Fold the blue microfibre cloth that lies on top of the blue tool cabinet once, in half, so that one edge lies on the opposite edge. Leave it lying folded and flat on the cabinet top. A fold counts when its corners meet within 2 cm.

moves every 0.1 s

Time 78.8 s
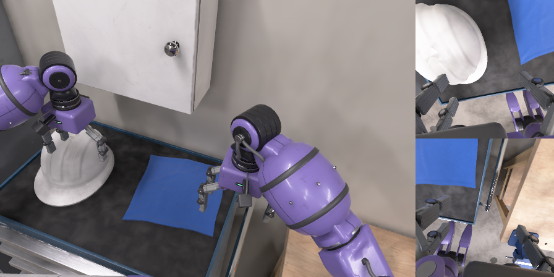C542 R531644353501600500595500468128e579620293 L430650396500600500594500467128e361620357

R500500500500500500460 L500500500500500500460
R500500500500500500460 L500500500500501500460
R499500501500501500460e500495498 L501500499500501500460e500496499
R498501501500503500500e500493498 L503500499500503500500e500494499
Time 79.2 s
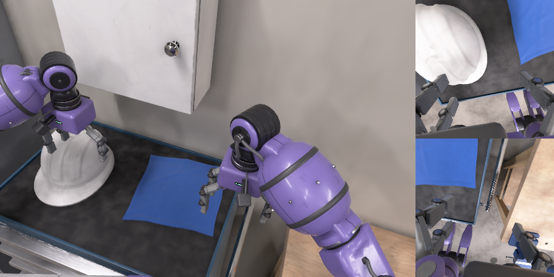C542 R531645353501600500594499466110e579620293 L430650396500600499594500466126e361619357

R498501502500505500460e500494498 L503500498500505500500e500495499
R498502504500507500460e499493499 L505501498500506500460e501496500
R497504504500508500466e499494500 L507502497500507500460e503497501
R496504505501509500500e499493500 L509501496500509500460e503494500
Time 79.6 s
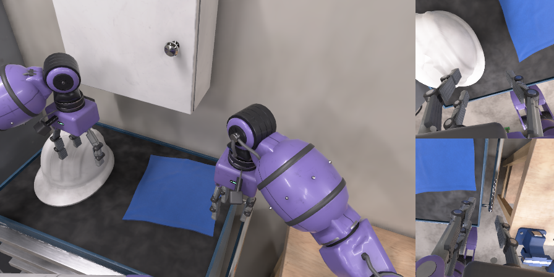C542 R529646355501600500590499456046e578617293 L433651394500600500590500456088e362617357

R495505505500510500500e498491500 L510503495500511500460e504495501
R495505506500511500500e497488500 L511502495500512500462
R494507507500513500500e497488500 L511503495500513500500
R494509507500514501500e497490501 L512505495500513500500
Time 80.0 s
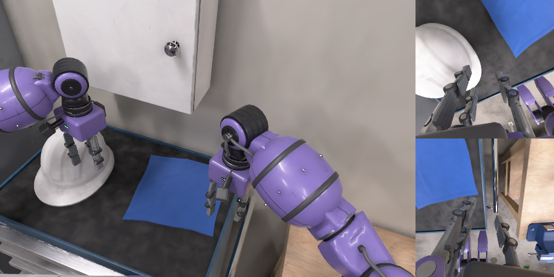C542 R527648357501600500582499442046e577612293 L437652392499600500581500442046e364616358

R494509508501514501500e497495503 L513506495500514500500
R494510509501515500500e497499505 L514507494500515499500
R495512508500516500500 L515508493500516499500
R494512509500516500500 L515508494500516500500
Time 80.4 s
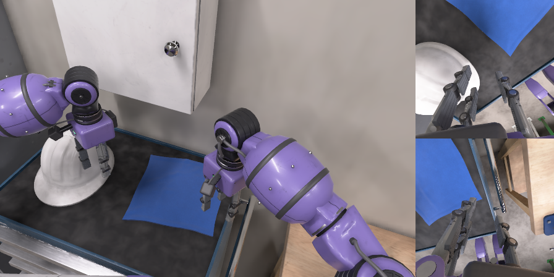C542 R524654361501600500563499423046e575611296 L444655390500600500563500422046e368618361

R493514509500516500500 L514509493500516500500
R492515509501516500500 L514511493500516500500
R492515508501516500500 L515512493500516500500
R493516508500516500500 L515513494500516500500
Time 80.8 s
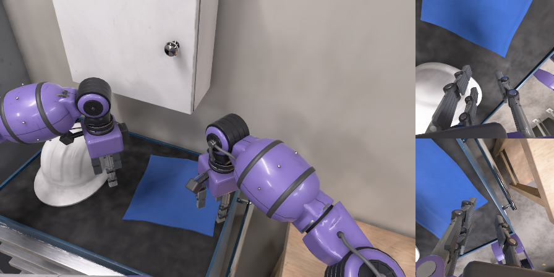C542 R521660365501600500542499409046e573613300 L450660387499600500542500409046e372621363

R494516509500516500500 L514514494500516500500
R494517509500516500500 L514515494500516500500
R493517508500515501500 L513515494500515500500
R493516507501514501500 L513515494500515500500
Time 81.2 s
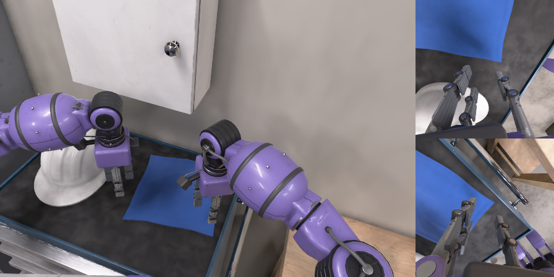C542 R518668369500600499519499402046e571617303 L456667384499600500518500402046e376625366

R494515507501514500500 L512516494500514499500
R494515507500513500500e496502507 L511516494500513499500
R494515507500511500500 L510516495500512500500
R495513506501510500500 L509515496500510500500
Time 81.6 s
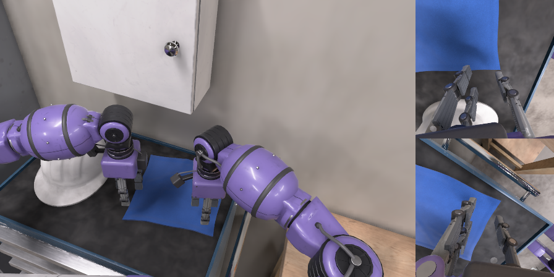C542 R515675372500600500500500400046e569618306 L461674382499600500498500400046e380629367

R498512504500510500500 L509514496500509500500
R498510504500508500500 L508512496500508500500
R497508503500506500500 L506511497500506500500
R498506502500505500500 L504508498500505500500
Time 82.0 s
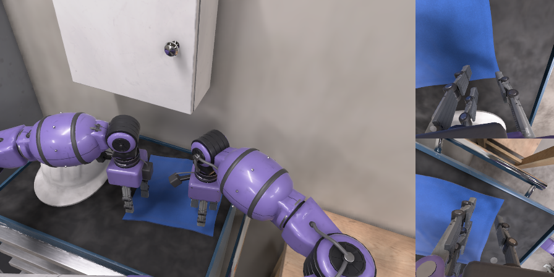C542 R514679373500600499488499401046e568620308 L464679380499600500487500401046e382632368

R499504502501503500500 L503505499
R500502501 L502502499500501500500e500498500
hold
hold
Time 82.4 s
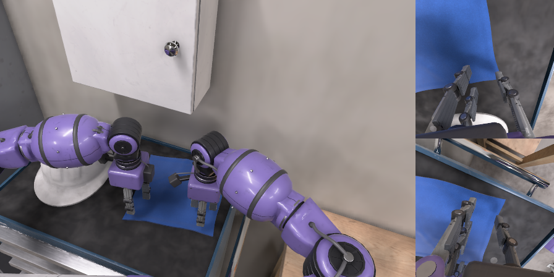C542 R514680374500600500486500401046e568621308 L465680380499600500485500401046e383632368

hold
hold
R500501500 L501500500
R500501500500501500500 L502501500
R500502500 L503501501500501500500
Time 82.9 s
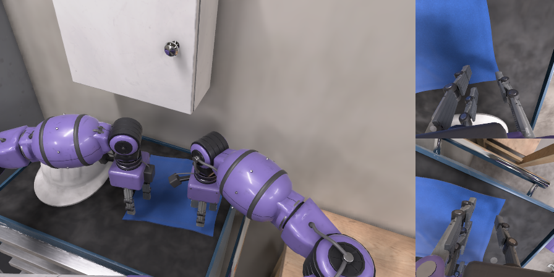C542 R514680374500600500485500401046e568621308 L466681380499600500485500401046e383632368

R500503501 L503502501
R500504501499500500500 L504503500
R500504500 L504504500
R499505500 L504504500
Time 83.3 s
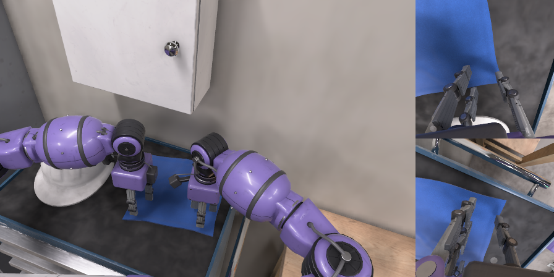C542 R514682374500600499485499401046e568622309 L467682380499600500484500401046e385633369

R499505501500501500500 L503504500500501499500
R500505501 L503504500
R500504500 L502505500
R499504500 L502505500
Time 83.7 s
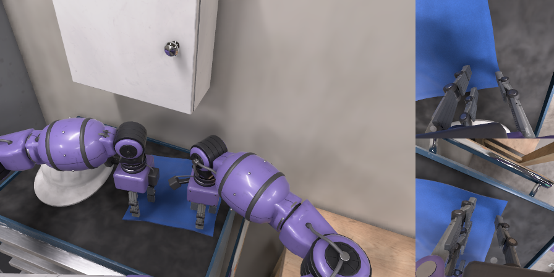C542 R514684374500600499484499401046e568623309 L468684380500600500484500401046e386634369

R499505501 L502505500
R500504501 L502505500
R500503500 L501504500
hold
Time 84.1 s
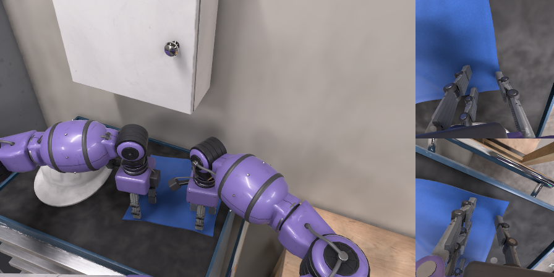C542 R514685374500600499484499401046e568624309 L469686380500600500484500401046e386635369

hold
hold
R500501500 L500501500
R501502500 L501502500
R500503500 L501503500
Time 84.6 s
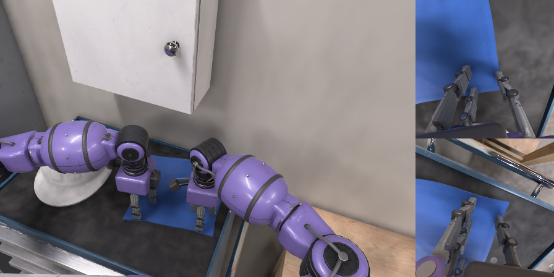C542 R514686374500600499484499401046e568624309 L469686380500600500484500401046e386636369

R500504500 L500503500
R500504500 L500503500
R500503500 L500504500
R500504500
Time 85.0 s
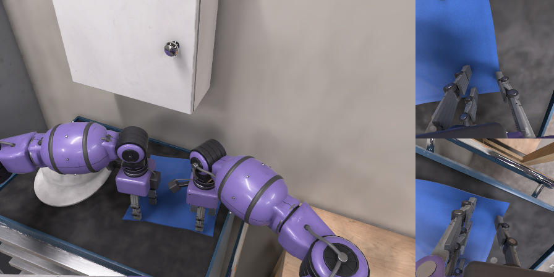C542 R514687374501600499484499401046e568624309 L469687380500600500484500401046e386636369

hold
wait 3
R500503500499500500492 L500504500500500500492
hold
R500503500500500500492 L500503500
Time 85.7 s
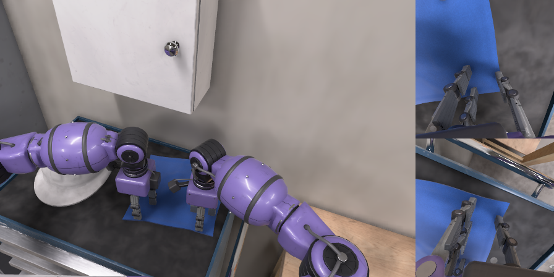C542 R514687374501600499484500401043e568625310 L469687380500600501484501401042e386636369

R500504500
hold
R500503500499500501497 L499503500499500501497
hold
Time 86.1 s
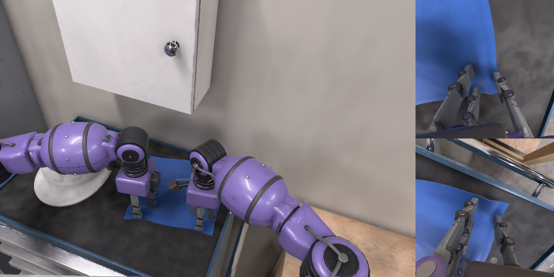C542 R514687374500600500484500401039e568625309 L469687380500600500484500401036e386636369

R500504500499500500496
hold
R500503500
hold
L500504500
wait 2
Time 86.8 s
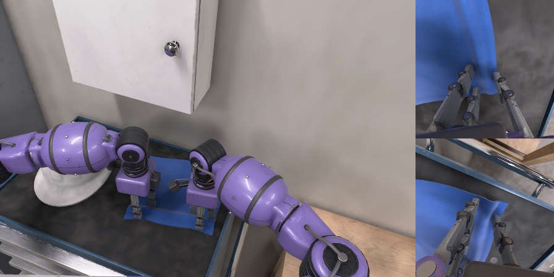C542 R514687374500600499484499401035e568625309 L469687380500600500484500401036e386636369

R500504500500500500495 L500503501500500500494
hold
hold
L500504500
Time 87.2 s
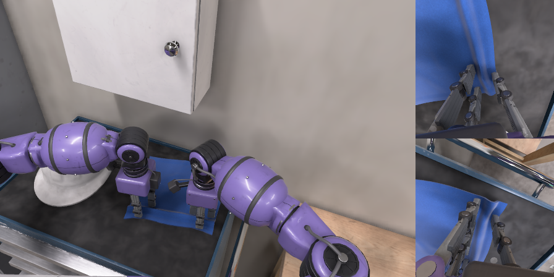C542 R514687374501600500484500401030e568625309 L469687380500600501484501401030e386636369

hold
L500503500
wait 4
R500503500499500500492 L500504500499500500492
hold
R500504500 L500503500
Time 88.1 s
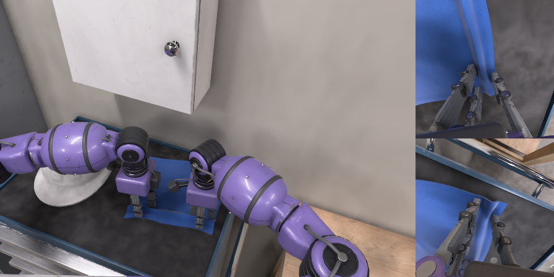C542 R514687374501600499484500401027e568625310 L469687380500600500484500401023e386636369

hold
hold
R501503500500500500497
L500504500
